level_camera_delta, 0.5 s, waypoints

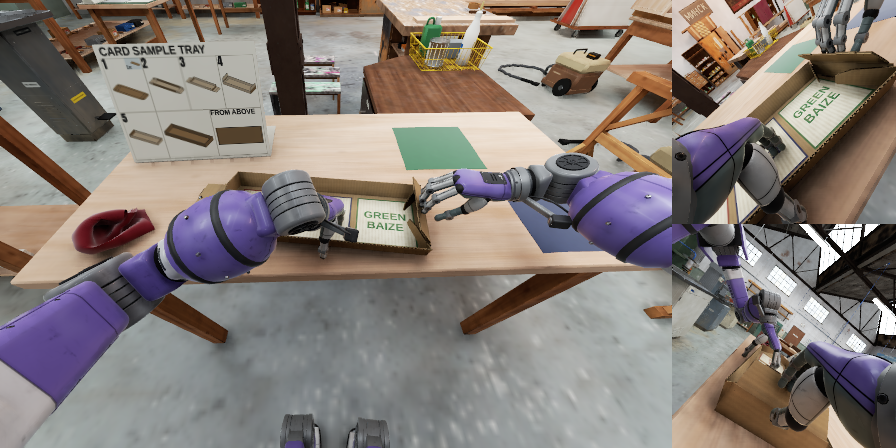R 211 364 322, -57 82 7, -81 -57 10, 31, tips 15 23 124, 21 68 125, 4 70 125, -13 71 122. L -12 415 292, -2 100 -4, -31 -4 -95, 80, tips 15 1 124, 21 -94 125, 4 -94 125, -13 -95 122. Base. Camera 1275, 0 78 62, 100 0 0

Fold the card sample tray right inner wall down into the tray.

R486506503500500500503t500500500i500505501m501500501r500501500 L500508498498500500502t500500500i500499500m501496502r500500500 B500500500
